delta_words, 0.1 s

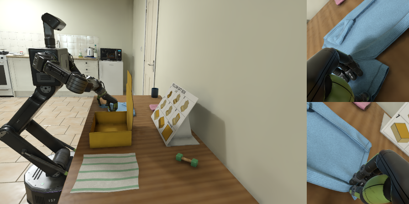R -275 475 1270, 0 100 0, 98 0 18, 0, tips 15 40 125, 22 53 126, 4 51 126, -12 47 122, -28 49 109. L -392 496 1478, 0 100 0, -98 0 -18, 31, tips 15 -24 124, 21 -69 125, 4 -70 125, -13 -72 121, -28 -74 110. Base. Camera 511, 2 29 96, 100 -5 0

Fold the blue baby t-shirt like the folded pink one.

R right 0t501514495i499492497m500496498r500500500l500500500 L left 1 down 3 away 1 tipaway 0 open 6t500503501i499496501m500498500r500500500l500500500 B500500500
